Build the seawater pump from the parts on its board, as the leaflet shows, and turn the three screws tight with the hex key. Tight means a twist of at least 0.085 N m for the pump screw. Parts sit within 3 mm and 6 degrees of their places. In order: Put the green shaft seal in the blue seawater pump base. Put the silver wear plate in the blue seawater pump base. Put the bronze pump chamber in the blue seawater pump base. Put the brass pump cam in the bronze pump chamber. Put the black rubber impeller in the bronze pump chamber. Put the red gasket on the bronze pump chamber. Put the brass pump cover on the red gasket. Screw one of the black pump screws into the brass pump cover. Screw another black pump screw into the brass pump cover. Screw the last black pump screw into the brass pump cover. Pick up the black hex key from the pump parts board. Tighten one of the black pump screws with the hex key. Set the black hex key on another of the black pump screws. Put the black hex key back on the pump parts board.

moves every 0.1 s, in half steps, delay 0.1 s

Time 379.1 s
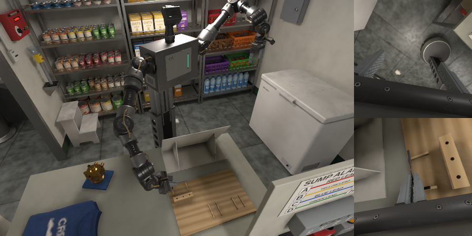C539 R487742399559572536529522407005e426653423 L633637579500600500424500435110e598552629

R500520500
R500516500
R501510502
hold
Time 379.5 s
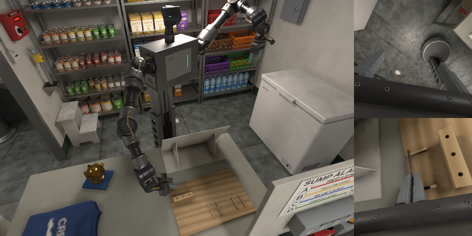C539 R487747399559572535529522407005e430656424 L633637579500600500424500435110e598552629

hold
hold
R500502500
R500504500
R501504502
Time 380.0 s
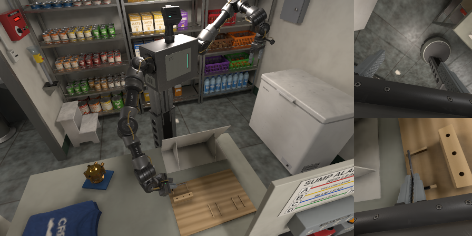C539 R487747399559572535528522407005e430656424 L633637579500600500424500435110e598552629

R500504500500500500514
R500502500500500500505
hold
hold
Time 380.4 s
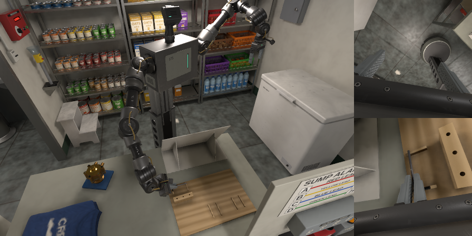C539 R487748399559572535529522407010e431656424 L633637579500600500424500435110e598552629

R500500500500500500508
hold
hold
hold
R500498500
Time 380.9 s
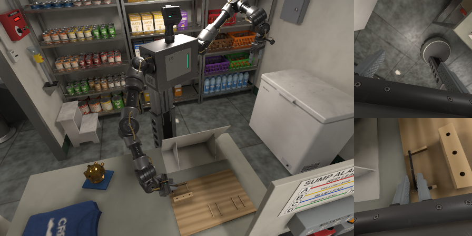C539 R487748399559572535529522407017e431656424 L633637579500600500424500435110e598552629

R500492500
R500484500500500500513
R497474499
R497466499
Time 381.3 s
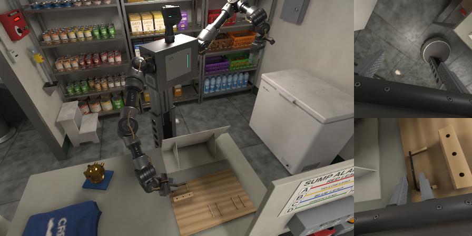C539 R487747399559572535529522407030e429655424 L633637579500600500424500435110e598552629

R494456496
R488444492
R482430488
R480422489
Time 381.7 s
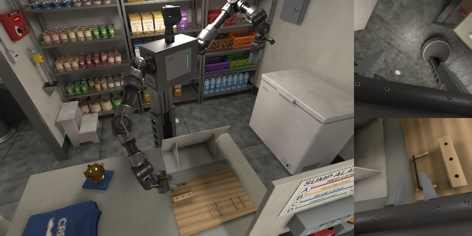C539 R486738398559573535528522407030e423650422 L633637579500600500424500435110e598552629

R483424490
R483438492
R491456493
R494474496
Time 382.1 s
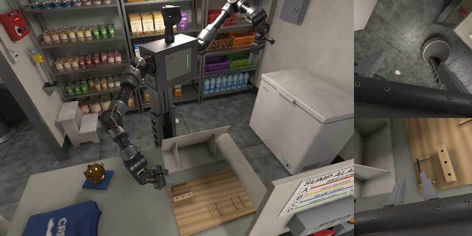C539 R482723396559573535528522407030e413641421 L633637579500600500424500435110e598552629

R497488497
hold
hold
R501500502
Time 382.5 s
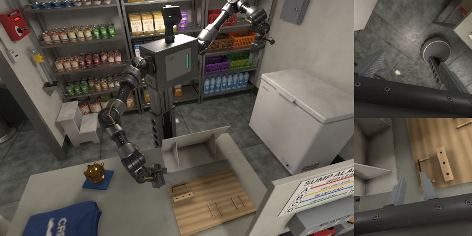C539 R481720395559572535529522407030e413640421 L633637579500600500424500435110e598552629

hold
hold
hold
hold
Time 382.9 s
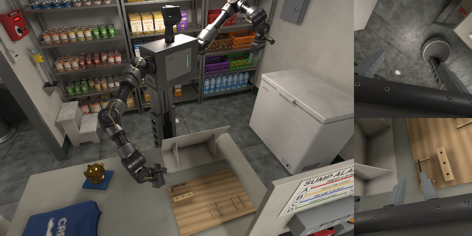C539 R482720395559572535529522407030e413640421 L633637579500600500424500435110e598552629

hold
hold
hold
hold
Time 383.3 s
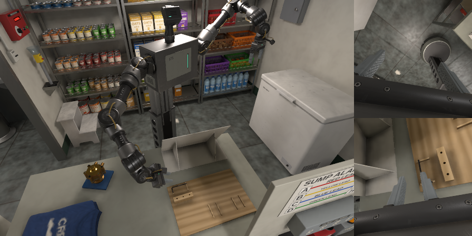C539 R482720395559572536529522407030e413640421 L633637579500600500424500435110e598552629

done
